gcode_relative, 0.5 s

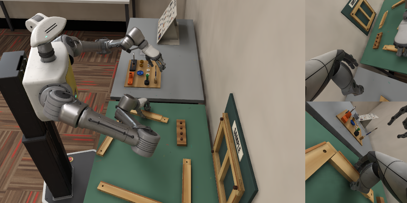R 493 20 19, 32 -11 -94, 53 84 8, 35, tips 15 26 134, 26 77 135, 7 77 135, -11 47 60. L 600 203 218, 30 7 -95, -61 78 -14, 64, tips 12 -11 134, 26 -91 136, 7 -90 135, -11 -43 71. Base. Camera 313 -1030 1137, 15 71 -69, 98 -20 1

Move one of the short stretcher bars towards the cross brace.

T1 G91 G1 X-6.5 Y-7.4 Z0.0 A0.0 B0.0 C0.0 S20.6
T1 M100 (thumb) -1.0 -9.9 2.4
T1 M100 (index) 1.0 6.5 0.9
T1 M100 (middle) 0.1 5.4 1.1
T2 G91 G1 X0.0 Y-0.3 Z0.1 A0.0 B0.0 C0.0 S63.1
